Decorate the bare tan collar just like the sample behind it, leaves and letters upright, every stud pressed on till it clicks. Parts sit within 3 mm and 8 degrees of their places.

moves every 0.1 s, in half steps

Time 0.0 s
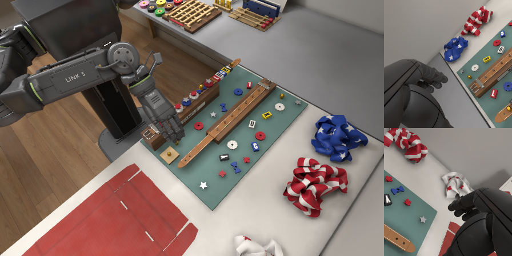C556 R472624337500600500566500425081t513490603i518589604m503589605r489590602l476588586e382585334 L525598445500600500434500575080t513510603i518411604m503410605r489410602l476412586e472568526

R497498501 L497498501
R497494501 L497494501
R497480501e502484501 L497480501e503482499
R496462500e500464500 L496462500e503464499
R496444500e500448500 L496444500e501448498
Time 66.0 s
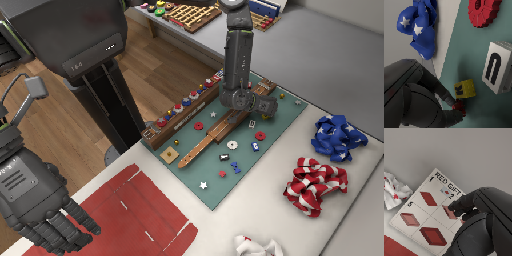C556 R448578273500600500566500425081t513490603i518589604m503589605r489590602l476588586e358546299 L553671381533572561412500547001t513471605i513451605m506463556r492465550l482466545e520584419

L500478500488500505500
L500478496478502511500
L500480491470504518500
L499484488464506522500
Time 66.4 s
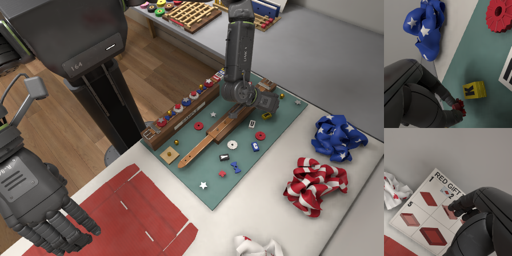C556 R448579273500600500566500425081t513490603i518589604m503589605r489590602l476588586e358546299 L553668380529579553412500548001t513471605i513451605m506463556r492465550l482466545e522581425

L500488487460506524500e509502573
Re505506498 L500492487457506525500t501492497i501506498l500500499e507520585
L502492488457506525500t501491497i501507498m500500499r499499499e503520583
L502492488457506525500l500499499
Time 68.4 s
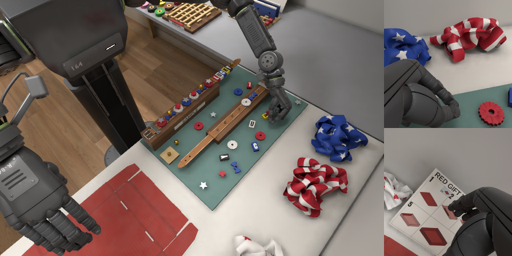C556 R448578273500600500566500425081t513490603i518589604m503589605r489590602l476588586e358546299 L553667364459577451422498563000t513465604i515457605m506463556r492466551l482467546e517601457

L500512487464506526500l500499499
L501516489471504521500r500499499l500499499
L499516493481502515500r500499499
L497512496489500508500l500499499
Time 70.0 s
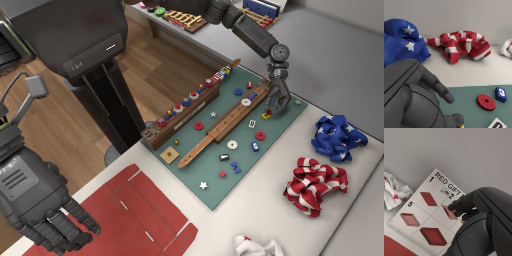C556 R448578273500600500566500425081t513490603i518589604m503589605r489590602l476588586e358547299 L554667376441556442430500571008t513476604i513446605m505463562r492466555l482467548e510616461

Ll501501502
L498502504
hold
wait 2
L497502501
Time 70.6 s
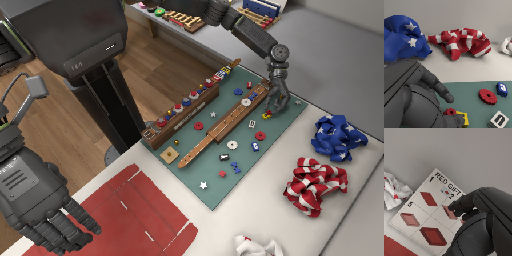C556 R448578273500600500566500425081t513490603i518589604m503589605r489590602l476588586e358546299 L555668378441556443430500572009t513476604i513445605m505463562r492466555l482468550e509617460

L497508501
L499512502
L500512500
hold
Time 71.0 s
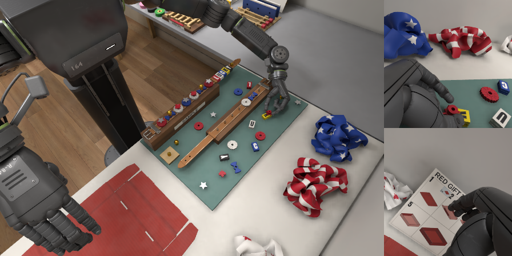C556 R448578273500600500566500425081t513490603i518589604m503589605r489590602l476588586e358546299 L555670378441556442430500572009t513476604i513445605m505463562r492466555l482468550e509618459

hold
hold
hold
Lt499496500i500504500
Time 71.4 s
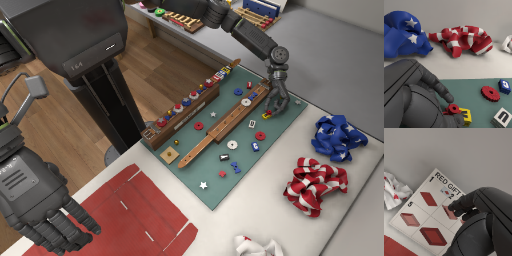C556 R448578273500600500566500425081t513490603i518589604m503589605r489590602l476588586e358546299 L555670378441556442430500572009t513476604i513445605m505463562r492466555l482468550e509619459

hold
Li501504500
Lt500496500i501505500
Lt500496500i501505500
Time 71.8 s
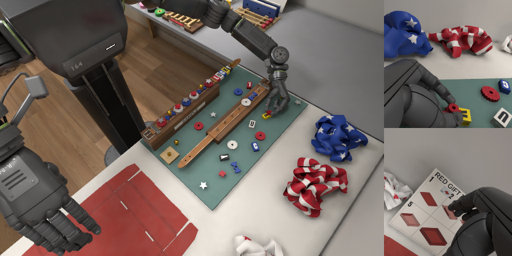C556 R448578273500600500566500425081t513490603i518589604m503589605r489590602l476588586e358546299 L555670378441556442430500572004t513473604i513449606m505463562r492466555l482468550e509619459

Lt500496500i499500500
Lt500497499i500504498
Lt500493498i501508497m501500498r500500498l500499498
L497500501l500500498
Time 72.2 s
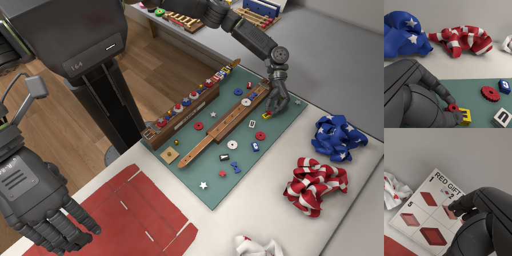C556 R448578273500600500566500425081t513490603i518589604m503589605r489590602l476588586e358546299 L555670378441556443430500572003t513472605i513450605m505463561r492466555l482467549e509619459

L497496501m500500497r500500497
L497490501t500495499i501505499m500500497l500500498
L497484501r500500498
L497480501m500500498r500500498
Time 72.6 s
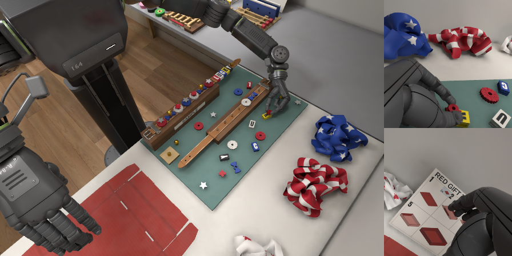C556 R448578273500600500566500425081t513490603i518589604m503589605r489590602l476588586e358546299 L555669378441556443430500572002t513472605i514450606m505463558r492466552l482467547e509618460

L499484502r500499498l500499499
L499490502
L497494501
hold
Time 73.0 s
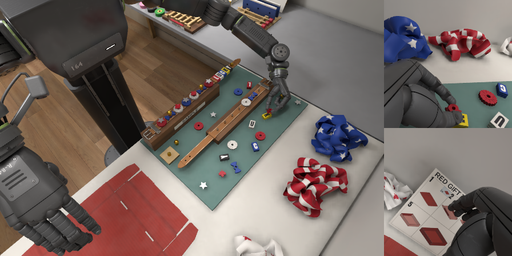C556 R448578273500600500566500425081t513490603i518589604m503589605r489590602l476588586e358546299 L555667378441556443430500572002t513472605i514450606m505463557r492465550l482466546e509617461

hold
hold
L499492502503502495500
L500486500508506489500
L502482501517510480500
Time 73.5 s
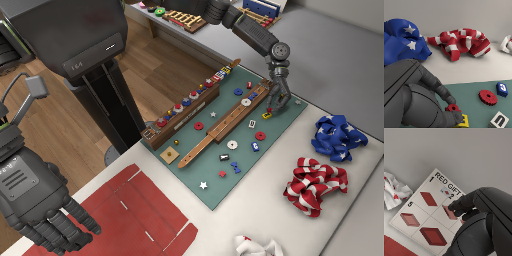C556 R448578273500600500566500425081t513490603i518589604m503589605r489590602l476588586e358546299 L555666378442560445432500573002t513472605i514450606m505463557r492465550l482466546e510616461

L504482502523512474500
L504486502526514468500
L504488502528516465500
L502490501528516465500
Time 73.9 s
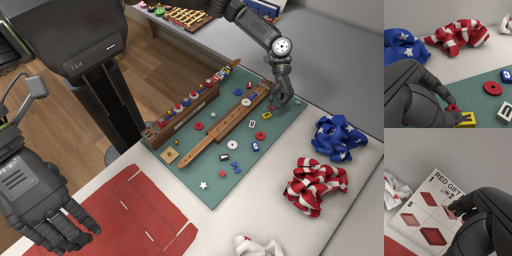C556 R448578273500600500566500425081t513490603i518589604m503589605r489590602l476588586e358546299 L556665378450577461438500579002t513472605i514450606m505463557r492465550l482466546e512610463

L504490502526516464500
L502492501526516464500
L504492502524516463500
L502492501525516461500
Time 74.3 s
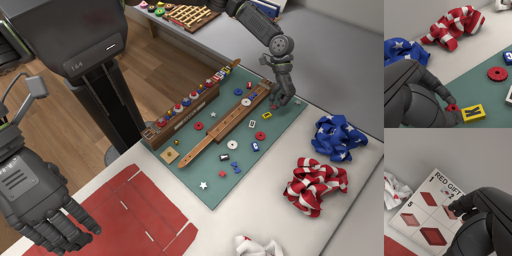C556 R448578273500600500566500425081t513490603i518589604m503589605r489590602l476588586e358546299 L557664379465591478446500584002t513472605i514450606m505463557r492465550l482466546e514606463

L501492503523516460500
L501494503522516459500
L499496502521516461500
L501496503519516460500
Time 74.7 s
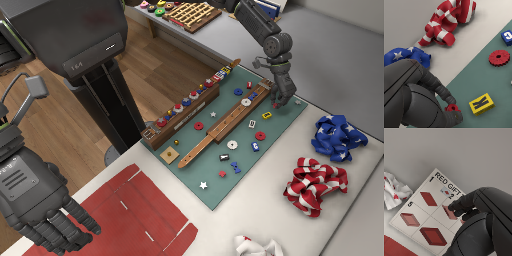C556 R448578273500600500566500425081t513490603i518589604m503589605r489590602l476588586e358546299 L559664380486599493454500589002t513472605i514451606m505463557r492465550l482466546e515602464

L499498502519516460500
L501498503517518459500
L499498502517518459500
L501498503517516459500e502494501
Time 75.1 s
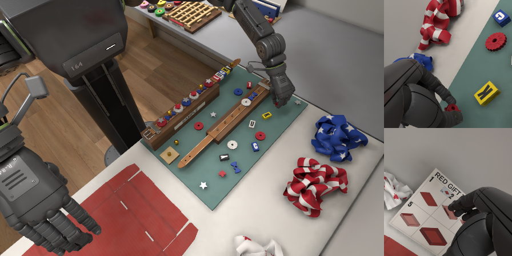C556 R448578273500600500566500425081t513490603i518589604m503589605r489590602l476588586e358546299 L560664381507600503462500592002t513472605i514451606m505463557r492465550l482466546e515601465

L500500504515516458500
L500500504514516457500
L498502504512516456500
L498504504512516456500
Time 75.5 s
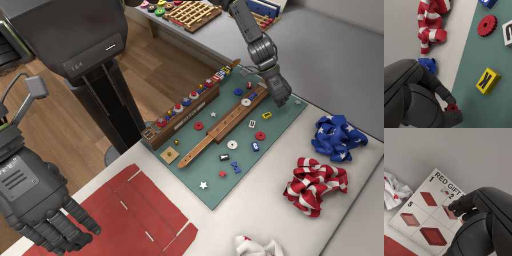C556 R448578273500600500566500425081t513490603i518589604m503589605r489590602l476588586e358547299 L561664382535593510472500596002t513472605i514451606m505463557r492465550l482466546e515600466

L500504504512516456500
L502506505510516456500
L502508505509516457500
L500510504507516456500
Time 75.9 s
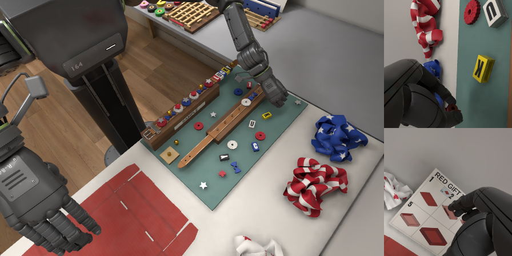C556 R448578273500600500566500425081t513490603i518589604m503589605r489590602l476588586e358547299 L562665382558581511481500598002t513472605i514451606m505463557r492465550l482466546e513602467

L501512507507516456500t502495499i500504499
L501516507506516455500
L502518505504514459500
L500524504502512467500
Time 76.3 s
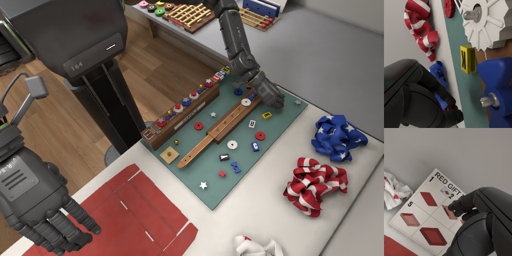C556 R448578273500600500566500425081t513490603i518589604m503589605r489590602l476588586e358547299 L564668383577564508490500599002t514471605i513450606m505463557r492465550l482466546e511606468

L501526503501508478500
L499522502502504488500t499496498
L499510502501502494500
hold
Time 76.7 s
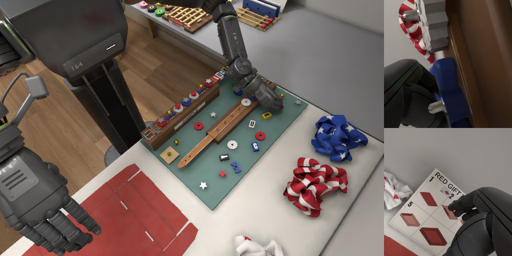C556 R448578273500600500566500425081t513490603i518589604m503589605r489590602l476588586e358547299 L564671383582557506493500600002t513472604i513450606m505463557r492465550l482466546e510610468

hold
hold
L498506504
L498512504
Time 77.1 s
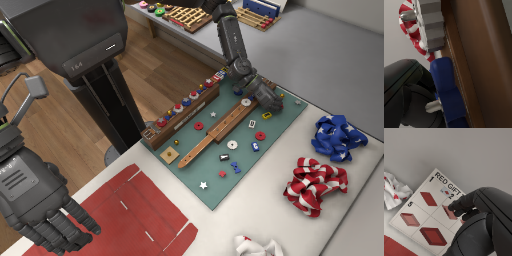C556 R448578273500600500566500425081t513490603i518589604m503589605r489590602l476588586e358547299 L564671383582557506493500600002t513472604i513450606m505463557r492465550l482466546e510610468

L498512504
hold
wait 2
Lt500497499i500504499
Lt500499500i500501500
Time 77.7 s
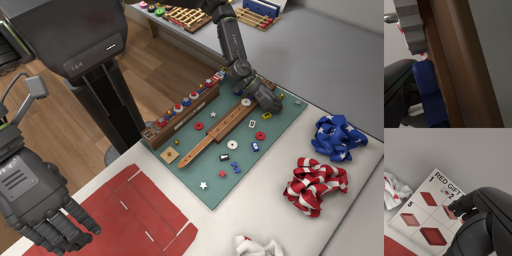C556 R448578273500600500566500425081t513490603i518589604m503589605r489590602l476588586e358547299 L564673384582557506493500600002t513472604i513450606m505463557r492465550l482466546e509611468

Lt500501500i500499500
Lt500501500i500498500
Lt500502500i500498500
Lt500503500i500497500
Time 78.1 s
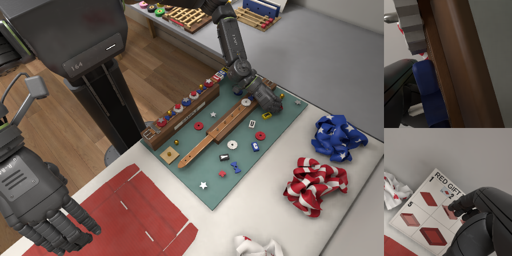C556 R448578273500600500566500425081t513490603i518589604m503589605r489590602l476588586e358547299 L564673384582557506493500600005t513473604i513449606m505463557r492465550l482466546e509611468

Lt500506500i499493500m500500501r500500501l500500501
Lt500510500i499489499m500500502r500500502l500501502
Lt500507500
Lt500505500i500495499m500500502l501501502
